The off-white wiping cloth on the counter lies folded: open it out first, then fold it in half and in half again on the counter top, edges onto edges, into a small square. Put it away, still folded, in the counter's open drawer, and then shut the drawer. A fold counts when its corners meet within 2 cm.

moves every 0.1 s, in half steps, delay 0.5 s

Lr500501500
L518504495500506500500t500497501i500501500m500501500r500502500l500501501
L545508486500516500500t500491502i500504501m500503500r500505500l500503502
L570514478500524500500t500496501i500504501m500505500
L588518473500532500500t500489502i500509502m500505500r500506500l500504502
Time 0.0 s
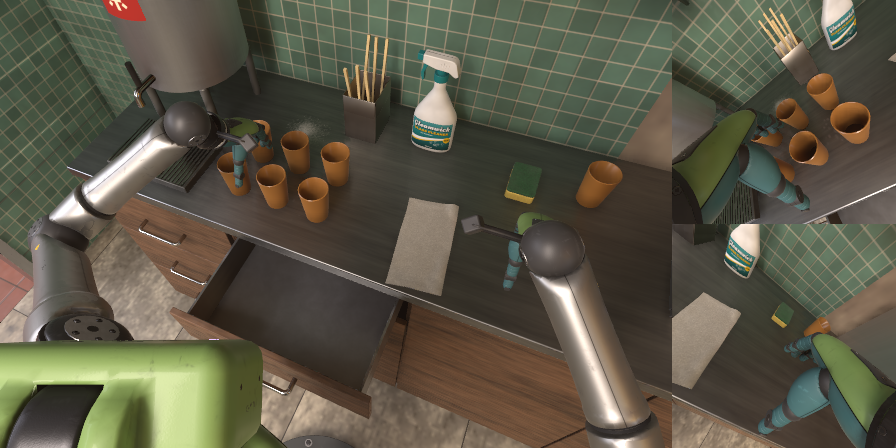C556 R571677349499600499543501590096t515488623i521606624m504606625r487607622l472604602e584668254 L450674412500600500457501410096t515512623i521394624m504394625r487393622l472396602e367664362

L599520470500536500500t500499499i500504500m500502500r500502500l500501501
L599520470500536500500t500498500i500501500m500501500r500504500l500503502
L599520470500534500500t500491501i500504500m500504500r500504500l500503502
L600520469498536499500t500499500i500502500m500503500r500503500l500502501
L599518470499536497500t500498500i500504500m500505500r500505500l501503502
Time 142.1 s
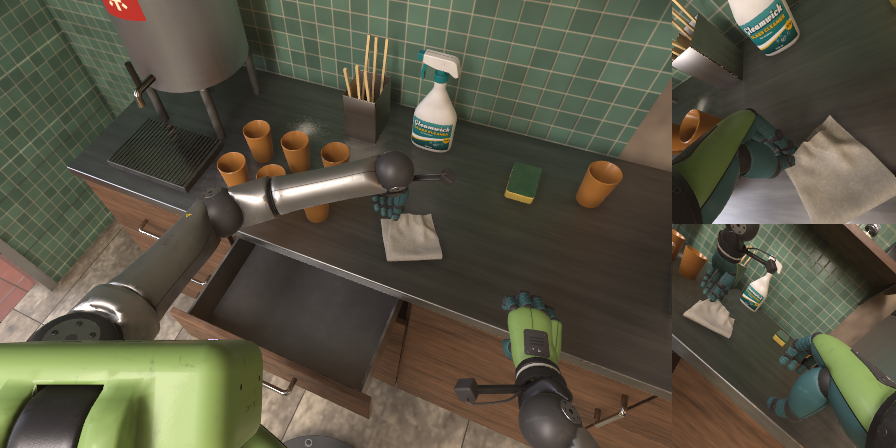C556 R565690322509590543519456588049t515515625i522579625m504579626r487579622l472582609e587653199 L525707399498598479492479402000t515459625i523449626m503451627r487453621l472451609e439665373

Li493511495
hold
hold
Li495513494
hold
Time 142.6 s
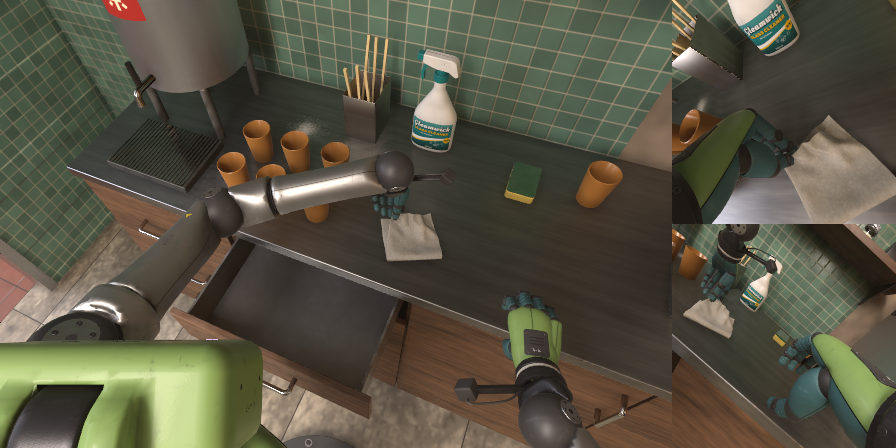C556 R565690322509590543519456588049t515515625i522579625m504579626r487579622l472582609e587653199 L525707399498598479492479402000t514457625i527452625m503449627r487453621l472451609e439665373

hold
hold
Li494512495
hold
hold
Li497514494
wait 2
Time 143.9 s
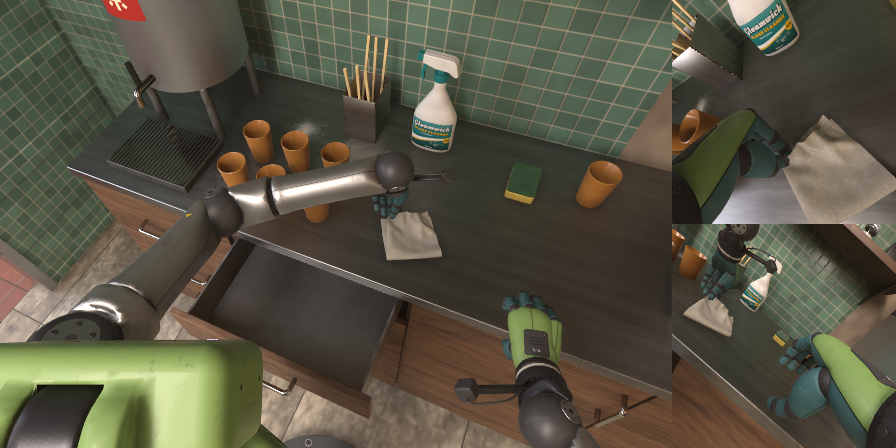C556 R565690322509590543519456588049t515515625i522579625m504579626r487579622l472582609e587653199 L525707399498598479492479402000t508456624i517449626m502445629r487453621l472451609e439665373

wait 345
Rt503500500i500503500m500501500
Rt525513499i500512500m500509501r500503500
Rt548535489i502541491m500526502r499518500l498507499
Rt551557472i504550482m500556490r497540494l495516496
Rt527568457i504545477m501561479r496556480l490531485
Rt494561457i503524483m501546476r496546477l490534478
Rt487535473i501510491l493523482
Rt491513490i500501499m500505494l497511489
Rt497496504i496487511m499485511r500497502l500502497
Rt495481513i491455525m499437521r502467519l501487510
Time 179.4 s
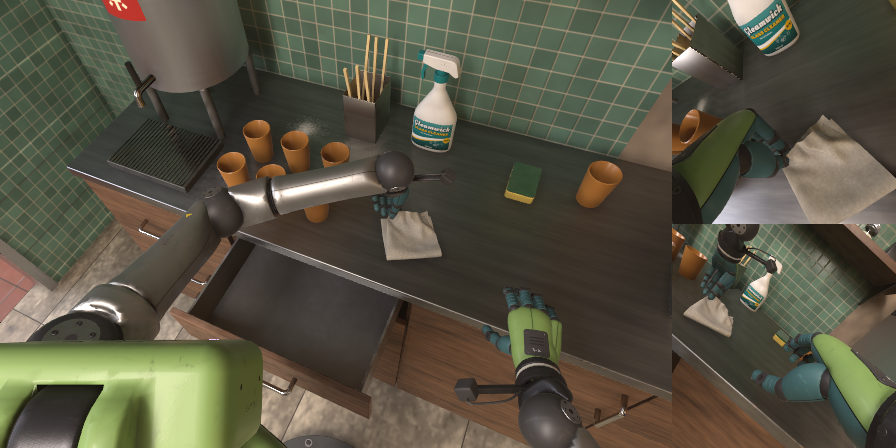C556 R565690322509590543519456588051t568555609i524623615m504620624r485607620l469593607e587653199 L525707399498598479492479402000t508456624i517449626m502445629r487453621l472451609e439665373

Rt484467514i492423523m501402494r505418510l508445516
Rt472457505i496425511m503412459r507405471l515421490
Rt468460494i499453500m501453451r506432451l515434464
Ri500484497m501488474l512470459
Rt490488495i500494498m501498493l505496478
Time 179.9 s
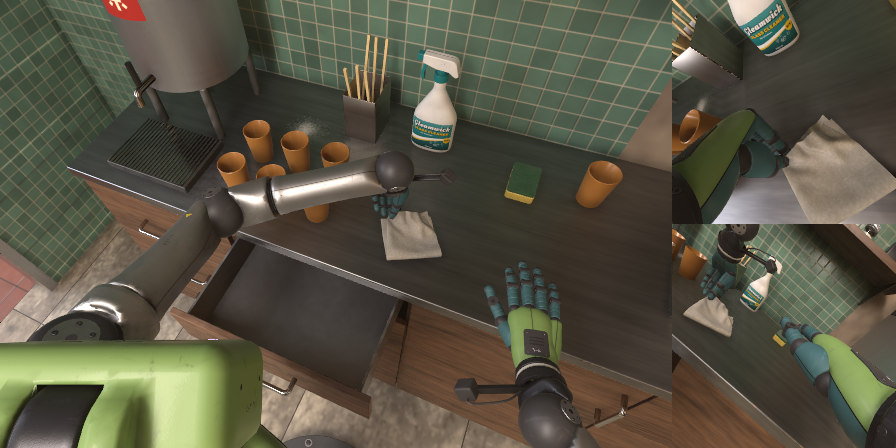C556 R565690322509590543519456588023t559599578i524632609m504643611r482640602l460622587e587653199 L525707399498598479492479402000t508456624i517449626m502445629r487453621l472451609e439665373

Rt497497498i501494498m500500496r500500494
Rt498498498i500496499m500500496r500501496l500500497
Ri500497499
Rt498498499i500500501
hold
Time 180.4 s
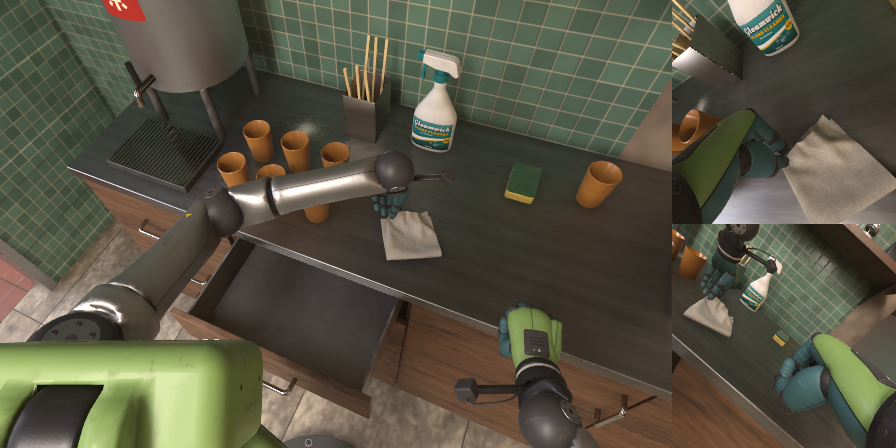C556 R565690322509590543519456588000t524547583i517552626m506544578r490540571l477538564e587653199 L525707399498598479492479402000t508456624i517449626m502445629r487453621l472451609e439665373

hold
hold
hold
hold
R499506523500490500500
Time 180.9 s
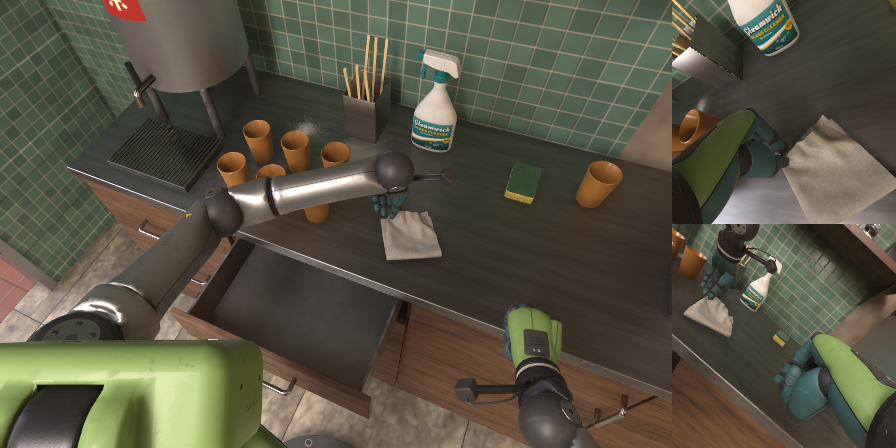C556 R565690322509590543519456588000t521544580i517547624m506544574r490540566l477539559e587653199 L525707399498598479492479402000t508456624i517449626m502445629r487453621l472451609e439665373

R499514551498480499500
R499522573497472498500
R495524582496466500500
R494526588497464501500
R496526589498464499500e515490592
R495524587498464499500
R498522582498466499500
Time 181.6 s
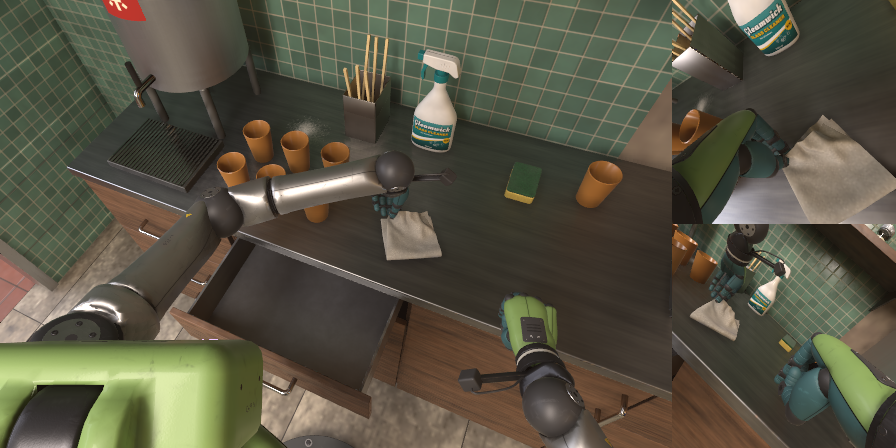C556 R565693331504590543507457590000t521544580i517547624m506544574r490540566l477539559e589657207 L525707399498598479492479402000t508456624i517449626m502445629r487453621l472451609e439665373

R497524581498468499500
R494524584498468499500
R485522580498470499500
R478520573498472499500
R467516567500478500500
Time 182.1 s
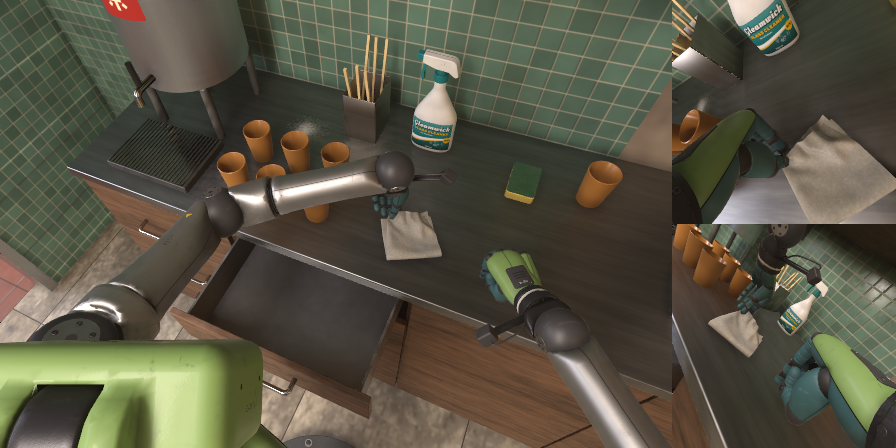C556 R563700355490591539476459588000t521544580i517547624m506544574r490540566l477539559e592655233 L525707399498598479492479402000t508456624i517449626m502445629r487453621l472451609e439665373

R462516561500484500500
R458514559498486499500
R455516559498486499500
R455514559500486500500 L500500500
R455514557500486500500
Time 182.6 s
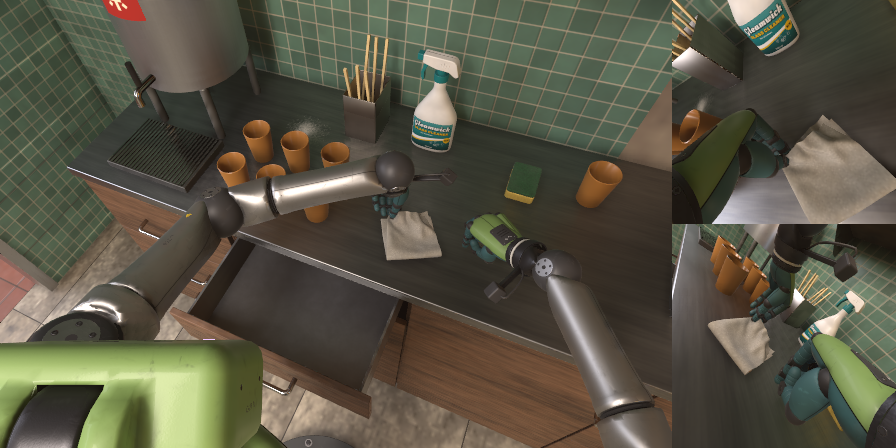C556 R558706376481592534454461579000t521544580i517547624m506544574r490540566l477539559e585664258 L525707399498598479492479402000t508456624i517449626m502445629r487453621l472451609e439665373

R458514552499488497500
R466510543499490497500
R480506528500494500500
R494502510500498500500
hold
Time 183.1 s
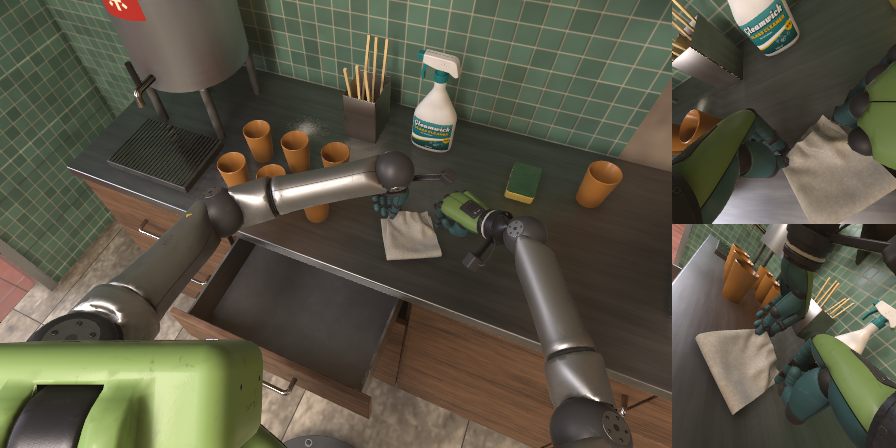C556 R546710392476592530443462572000t521544580i517547624m506544574r490540566l477539559e572668279 L525707399498598479492479402000t508456624i517449626m502445629r487453621l472451609e439665373

hold
hold
hold
hold
hold
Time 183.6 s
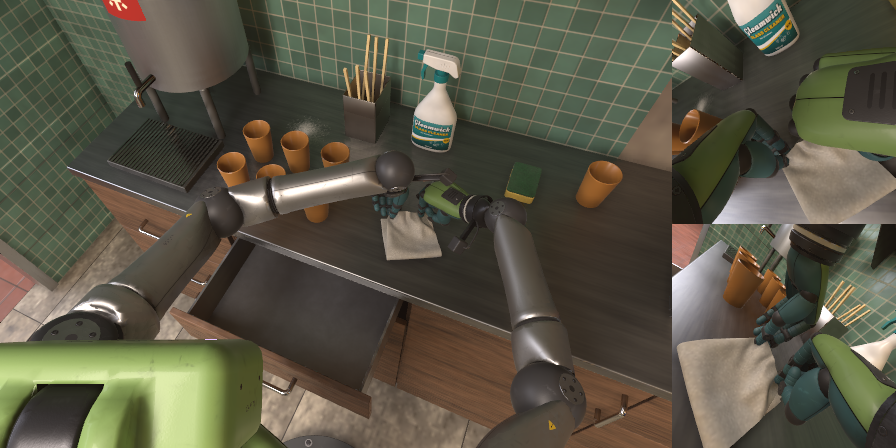C556 R541712398475593528439462570000t521544580i517547624m506544574r490540566l477539559e565668287 L525707399498598479492479402000t508456624i517449626m502445629r487453621l472451609e439665373

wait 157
R505508503
R510518506e491498511
R508520505
R505516503
R502512501
hold
hold
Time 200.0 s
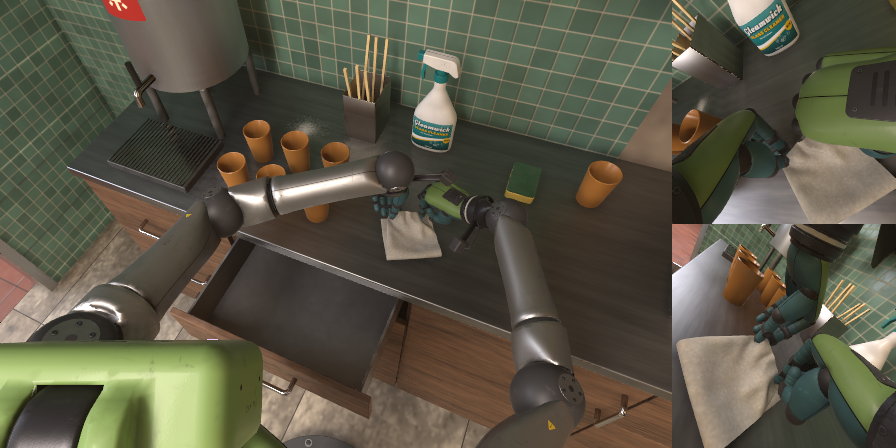C556 R542714399475593528439463570000t521544580i517547624m506544574r490540566l477539559e564668288 L525707399498598479492479402000t508456624i517449626m502445629r487453621l472451609e439665373

hold
hold
hold
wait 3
R500502500
hold
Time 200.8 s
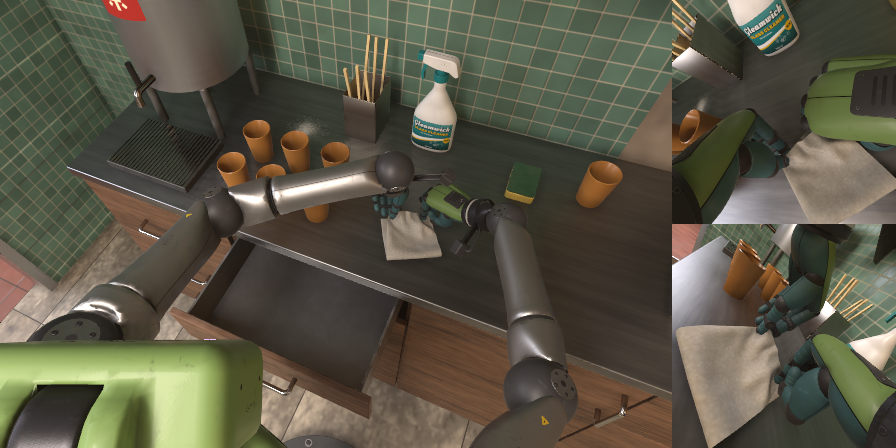C556 R543716399475593528439462570000t521544580i517547624m506544574r490540566l477539559e563668289 L525707399498598479492479402000t508456624i517449626m502445629r487453621l472451609e439665373

R500504500
hold
R499502502
R499502502
hold
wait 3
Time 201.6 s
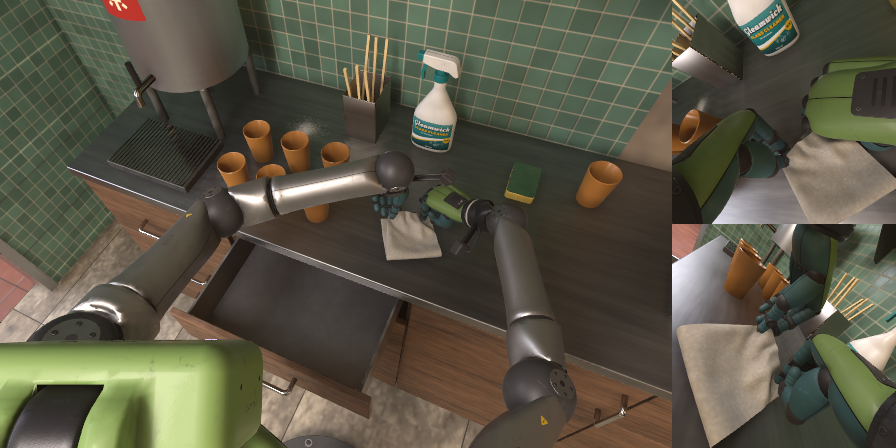C556 R543717399475593528439462570000t521544580i517547624m506544574r490540566l477539559e563669289 L525707399498598479492479402000t508456624i517449626m502445629r487453621l472451609e439665373

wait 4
R500502500i499502501
hold
R500504500
hold
R500504500
hold
hold
hold
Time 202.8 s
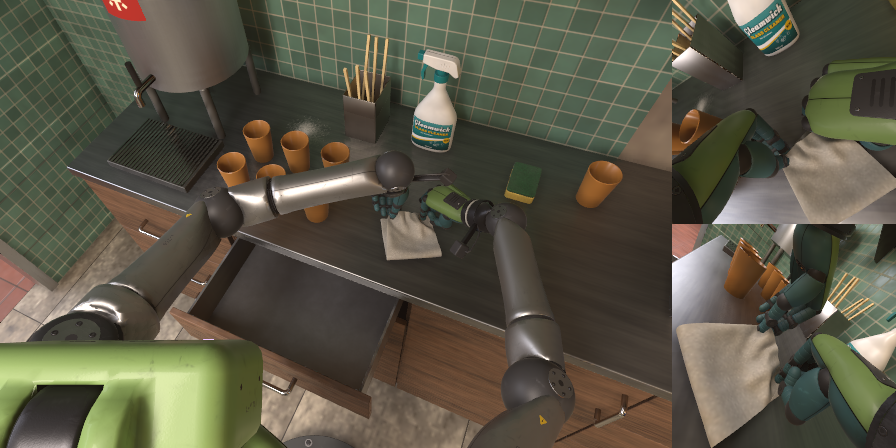C556 R543717399475593528439462570000t521544580i517549625m506544574r490540566l477539559e562669289 L525707399498598479492479402000t508456624i517449626m502445629r487453621l472451609e439665373

hold
hold
hold
Ri499500500
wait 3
L493504500503498499500
L486506500506494502500
L480512502507492500500
L480516502508492498500
L483518501509494501500
Ri500499500 L487518499509494501500
L491518499509496501500
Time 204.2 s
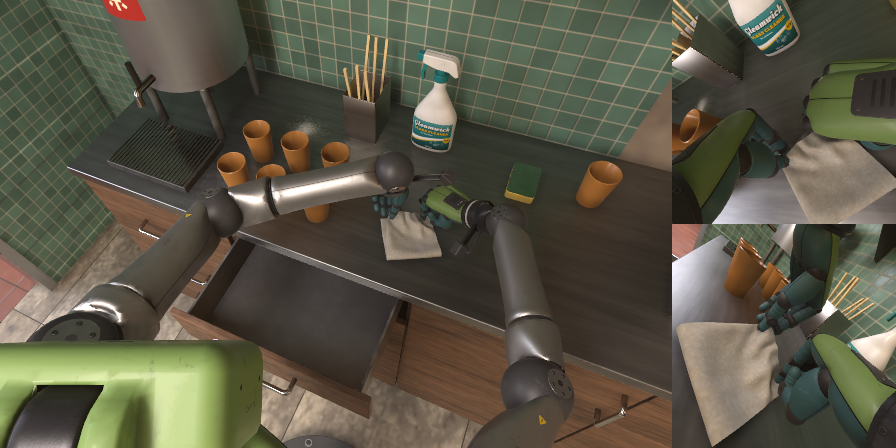C556 R543718399475593528439462570000t521544580i517548625m506544574r490540566l477539559e562669289 L524708399499598481493481402000t508456624i517449626m502445629r487453621l472451609e438666373

L493514500507498500500
L494508501504498500500
hold
hold
hold
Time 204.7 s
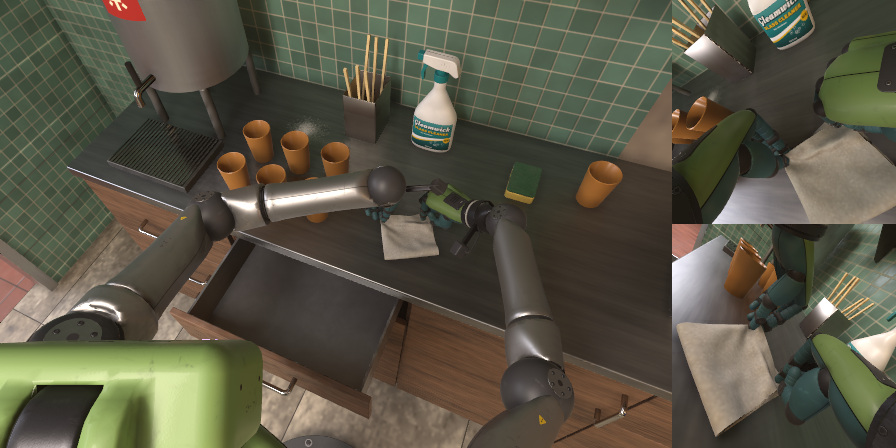C556 R543718399475593528439462570000t521544580i517548625m506544574r490540566l477539559e562669289 L520712399500599489500489401000t508456624i517449626m502445629r487453621l472451609e434669373

Ri500498499 L496500500507498500500
L492502497514498500500e493496503
L496504495518498502500
Ri500497499 L500502496518498502500
Ri500498499 L502502501t509486495i503510496m502510494r500497500l500497500
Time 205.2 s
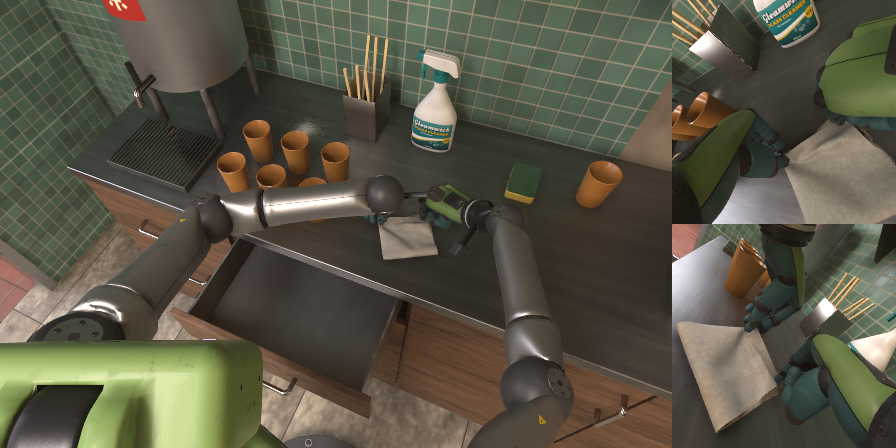C556 R542718399475593528439462570000t521544580i517549625m506544574r490540566l477539559e562669289 L519714399500600492501492400000t508456624i517449626m502445629r487453621l472451609e433670373

L499500509503500499500t508494498i503506498m502507495
Ri500497499 L500500514t507506501i502493501m501496498r500493500l500491500
Ri500497499 L500500514t506502501i500498500m501503496r500496500l500496500
Ri501495498 L500500519t507507500i500492499m501498496r500492500l501494500
Ri501494498 L498498525t504512500i500489499m501493498r500489500l500491500
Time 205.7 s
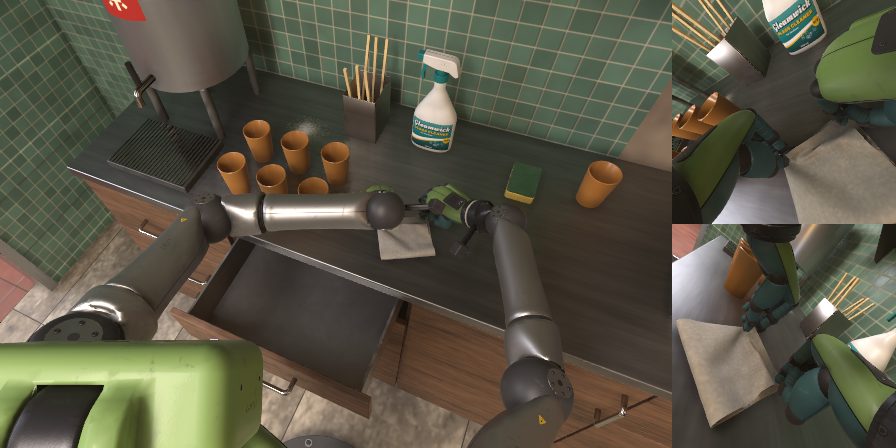C556 R542718399475593528439462570000t521544580i517548624m506544574r490540566l477539559e562669289 L519714399499600505502505400000t508457624i518449626m502445629r487453621l472451609e433670373

Ri501495498 L499498528t502518499i500482498m500488500r501491500l500486500
L500500526t499512500i500488500m500489501r500491500
L501500524t498505500i500495501r500493500l500493500
Ri500497498 L499498523i500501501
Ri501496498 L500490514
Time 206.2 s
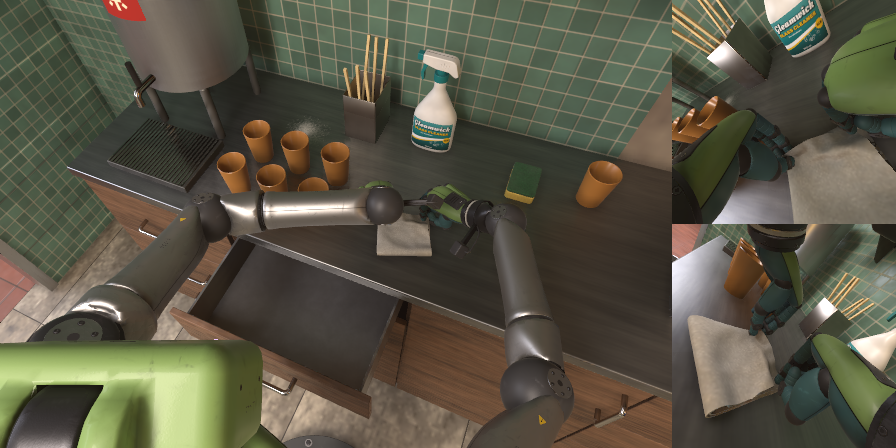C556 R542718399475593528439462570000t521544580i518545623m506544574r490540566l477539559e562669289 L518714404500600505502505400006t516464624i521442625m504443624r487442621l473441609e433669373

Ri501496498 L500482507t499500500i501500500m500499500r500498500l500498500
Ri501496499 L500474500t500501500i500499500
L500470496l500499500
L500480496
Ri500498499
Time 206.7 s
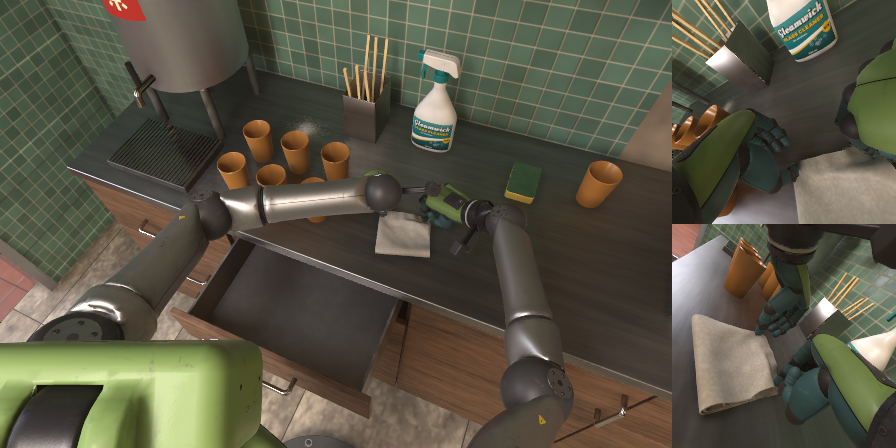C556 R542717399475593528439462570000t521544580i518542622m506544574r490540566l477539559e562669289 L518713410500600505502505400029t515475624i521431625m504432625r487432621l472430609e433668373

Ri499499499
hold
Ri499501500
R500500500i499503500
R500488500i499503501 L500498500
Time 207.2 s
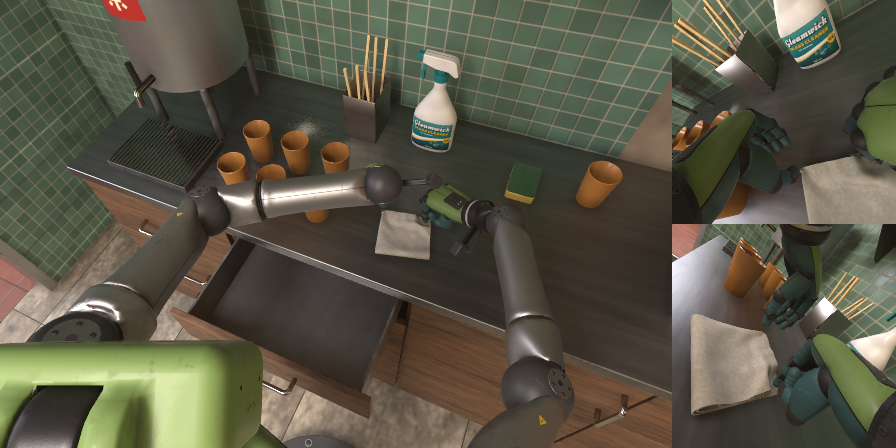C556 R543717399475593528439462570000t521543581i518542622m506544574r490540566l477539559e562669289 L518707410500600505502505400030t515476624i521431625m504431625r487430621l472428609e433666374

R501474498i498504501 L503494499
R510462488500504500500i499504501 L507490493
R523462472502510501500i499505502 L512492484
R543468447502518501500 L513494482
R556478426502524501500i500502501e577488400 L510498488e510492499
R562482416502526501500i500501500e574480390 L510498488497500501500
R563480415502526501500e561478392 L512498484t500499500m500501500r500501500l500501500
R558482416502526501500e549474396 L513500482i500501500
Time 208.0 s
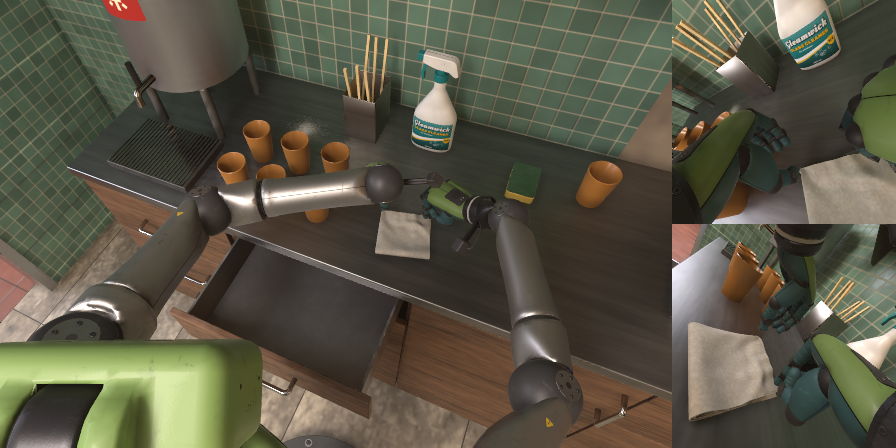C556 R544711398476593529440462571000t521543581i518544623m506544574r490540566l477539559e569667284 L519706409500600505502505400030t515476624i521431625m504431625r487430621l472428609e434665374

R552486417502526501500i500499500e541468398 L513500482
R539490416502528501500e534460401 L514500481497500501500
R523494415502530501500i500499500 L516498479
R506498419502528501500i500501500 L514498481t500499500i500501500
R495500426501526503500e498516416 L512500484498500499500
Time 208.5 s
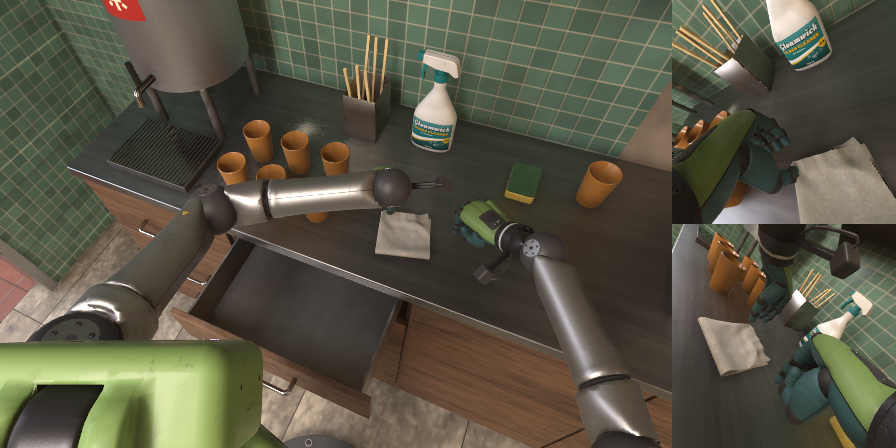C556 R560705377484592536459461582000t521544580i517548624m506544574r490540566l477539559e587662255 L523706404500600504502504400030t515476624i521431625m504431625r487431621l472428609e437665373

R493504425501526503500e488544414 L512502484l500501500
R496504417502530501500i500502501e481540406 L514500481
R494502411504532500500i500502501e479528406 L516498479497500501500m500501500r500501500
R494502409504534500500e477516410 L516498479
R494502416503532499500i499501500 L514500481
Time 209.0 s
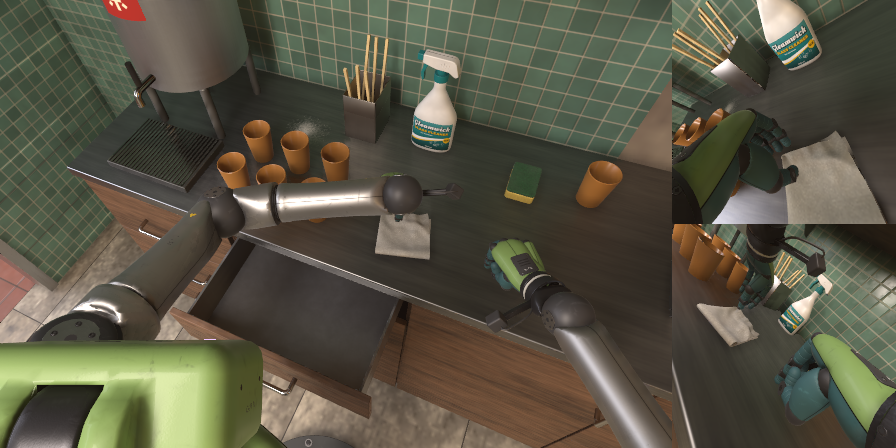C556 R567703354493591541482459589000t521544580i518546624m506544574r490540566l477539559e592656229 L527705399500600503502503400028t515475624i521432625m504432625r487431621l472429609e441665372

R495502429502526501500 L512500484
R496502450502518501500 L509500489
R499502478500510500500 L506500494
Ri500499500
hold
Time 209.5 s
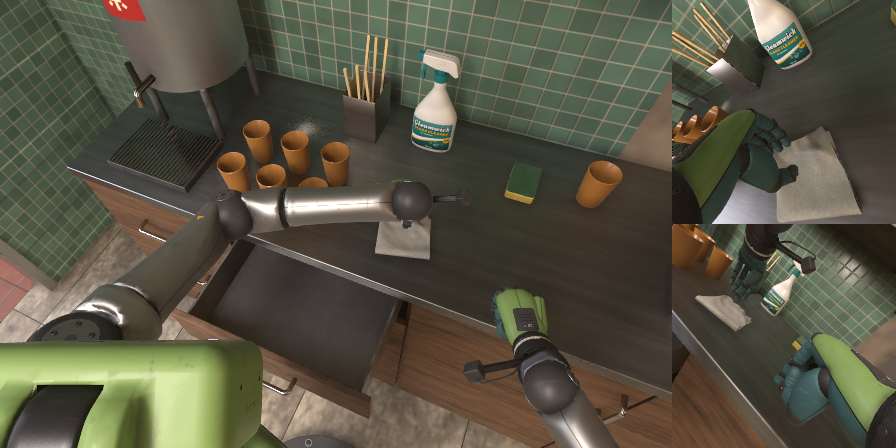C556 R566704330504590543508456590000t521544580i518547624m506544574r490540566l477539559e586662204 L531705394500600501502501400027t515474624i521432625m504433625r488432621l472430609e446665370

Ri500500501
R500500500t500501502i500503501m500500501 L498500499498500499500
Rt499499515i499514503m500501507r500499503l501500501
Rt497484536i500535504m499509530r499498520l501498512
Rt495455541i502545502m498537547r498522548l499508537
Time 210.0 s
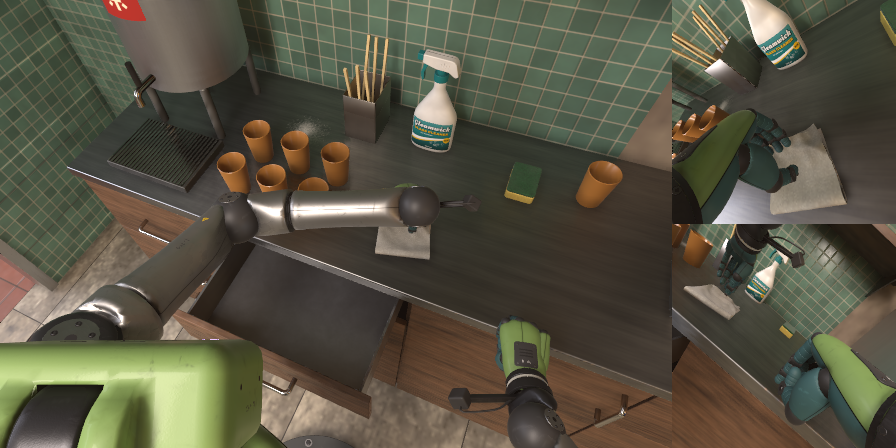C556 R565704322509590543519456588000t521544580i517548624m506544574r490540566l477539559e585661199 L532705392500600501502501400027t515474624i521432625m504433625r488432621l472430609e447666370

Rt496450528i503543498m498553542r497558551l495539547
Rt497461509i502527496m499548521r498561534l493561532
Rt499480499i502514497m500527504l495556508
Ri502510497m500515499r500516499l499531494
Rt500496499r500510498l500512495
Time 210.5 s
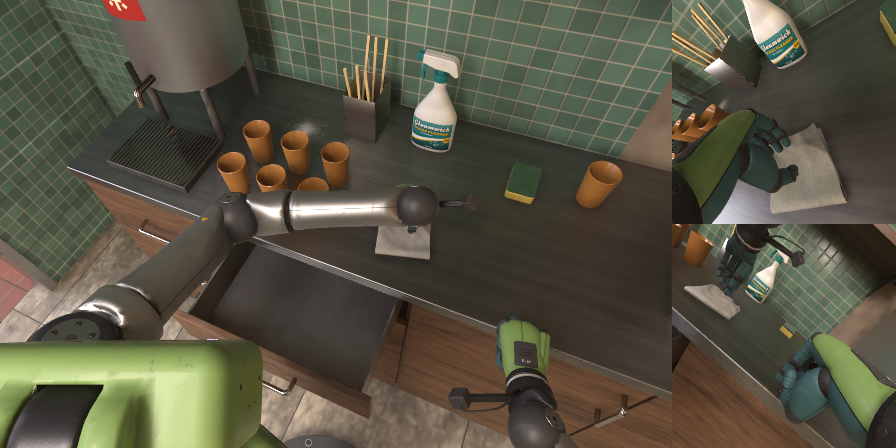C556 R565704322509590543519456588003t519538605i517566629m505546593r490537578l478537566e585661199 L532705391500600500502500400027t515474624i521432625m504433625r488432621l472430609e447666370

Rl501505497
hold
Rt500499500i500504499
hold
hold
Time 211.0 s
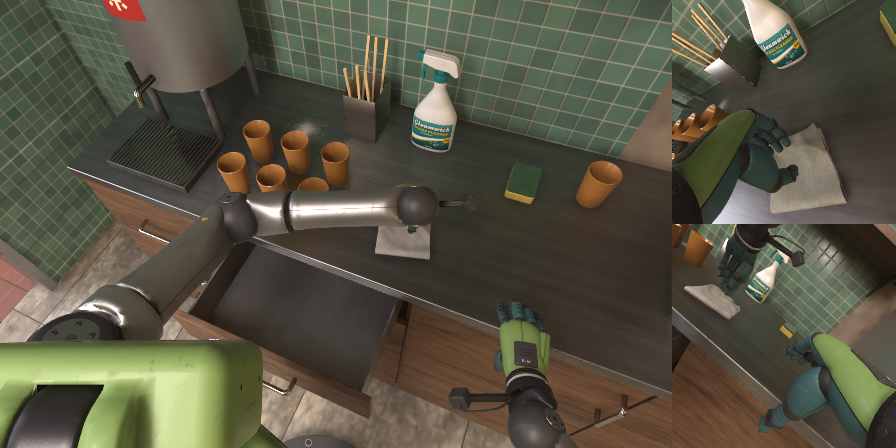C556 R565704322509590543519456588096t515489623i521601626m504603625r487601623l472600604e585661199 L532705391500600500502500400027t515474624i521432625m504433625r488432621l472430609e447666370

L499502502500508500500m500499500r500499500
L497506505500520500500t500502500i500498500m500498500r500498500l500498500
L494510506500528500500
L492512505500532500500t500503500i500497500m500497500r500497500l500497500
L492512505500532500500
